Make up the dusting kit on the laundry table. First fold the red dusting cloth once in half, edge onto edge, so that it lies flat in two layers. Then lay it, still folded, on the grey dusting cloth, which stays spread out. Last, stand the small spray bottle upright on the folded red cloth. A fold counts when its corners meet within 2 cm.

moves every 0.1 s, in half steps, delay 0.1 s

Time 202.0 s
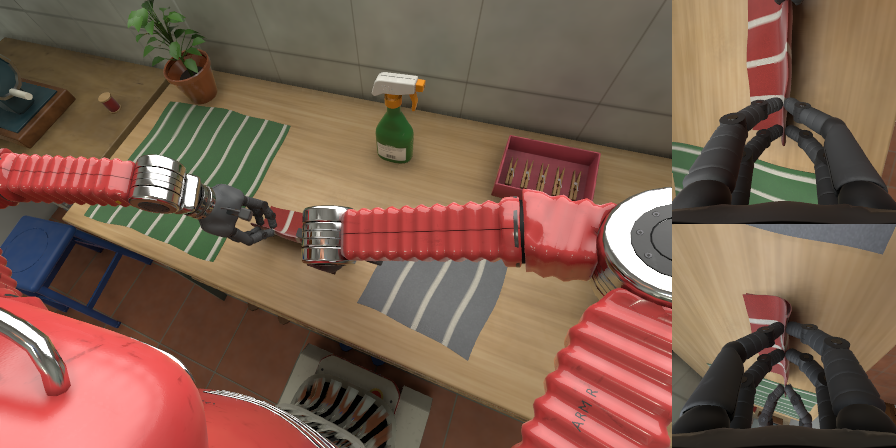C562 R474660318482592535465527410000t518494648i518509648m482509648r482493648e561584275 L440660332536592513465527410000t519507649i518491649m482493648r482509648e338589319

hold
hold
hold
hold
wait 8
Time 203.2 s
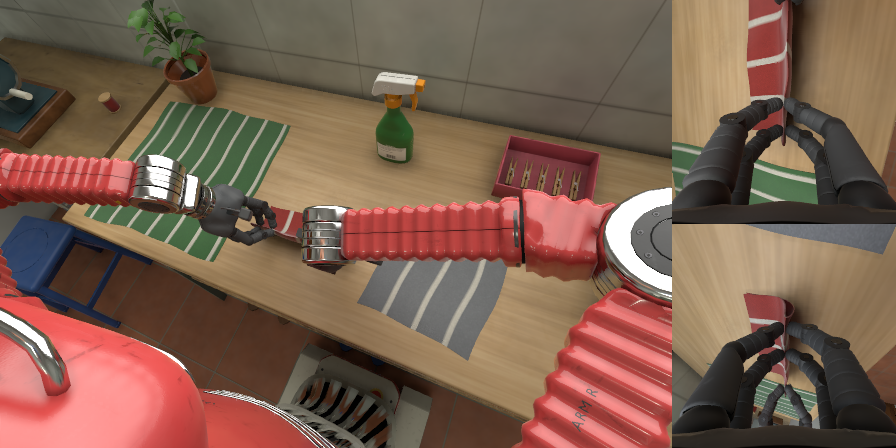C562 R474660318482592535465527410000t518494648i518509648m482509648r482493648e561584275 L440660332536592513465527410000t519507649i518491649m482493648r482509648e338589319

hold
hold
hold
hold
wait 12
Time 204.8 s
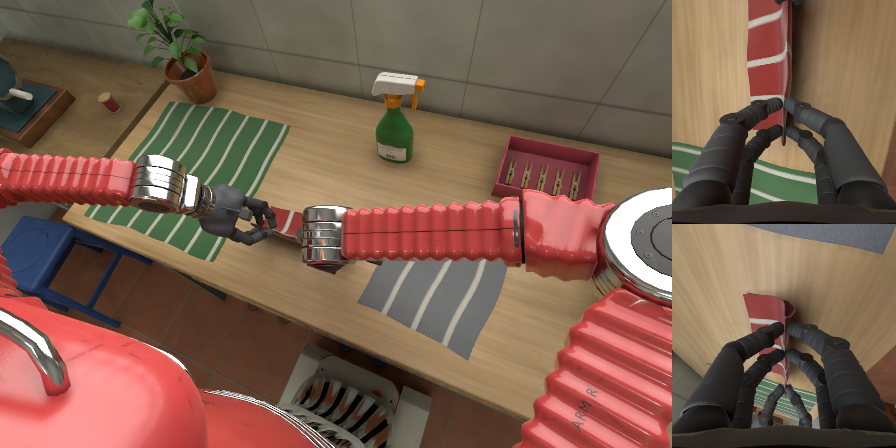C562 R474660318482592535465527410000t518494648i518509648m482509648r482493648e561584275 L440660332536592513465527410000t519507649i518491649m482493648r482509648e338589319

hold
R506478511498500501500 L504478512498500501500
R510456524495500503500 L509458525495500503500
R515436537493500504500 L515438537493500504500
R519432540490500503500 L519432540490502503500
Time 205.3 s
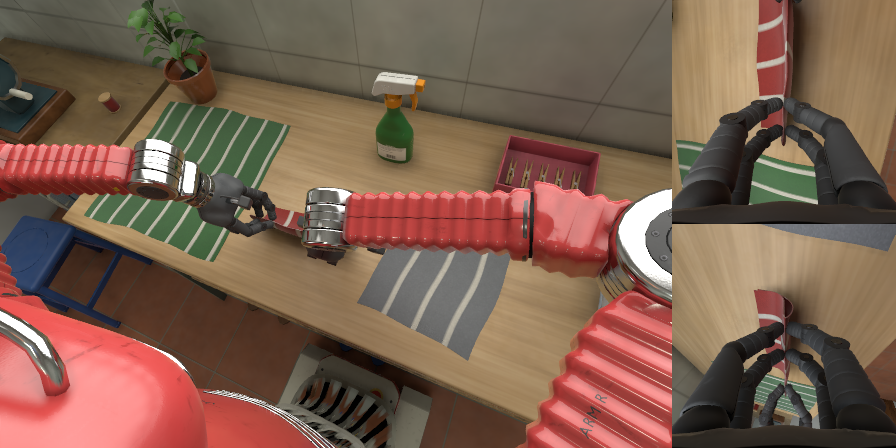C562 R476653322481593532464524410000t518494648i518509648m482509648r482493648e562580274 L442653336535593510465523409000t519507649i518491649m482493648r482509648e340586320

R531430538490500503500 L533428537490502503500
R549434528493502504500 L552432529493502504500
R574456504496504502500 L577456509498502501500
R593480483502504499500e562496438 L593480487502504499500e588468542
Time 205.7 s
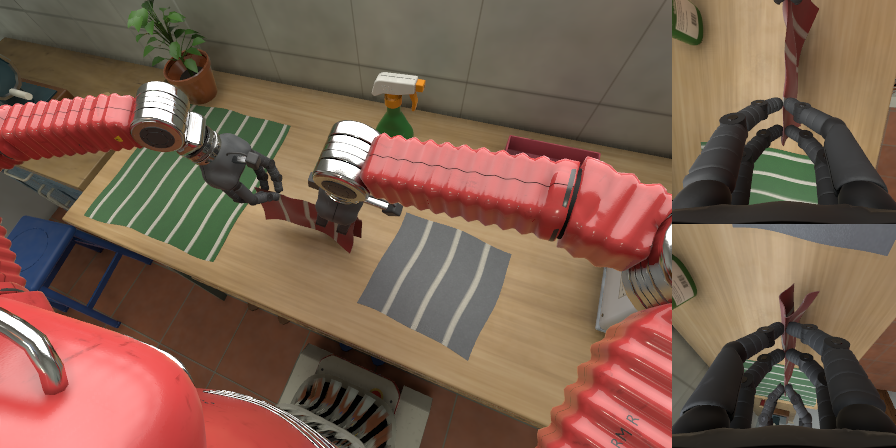C562 R486641328479594527463518409000t518494648i518509648m482509648r482493648e567577268 L452641342533594505463518409000t519507649i518491649m482493648r482509648e351579326

R600492472504504498500e569502425 L602494475504504498500e597470542
R603494468504506498500e566508420 L607494475504504498500e601470537
R603494468504506498500e563510417 L607494475504506498500e603476532
R601496469504504498500e555512416 L604494474504506498500e603480525
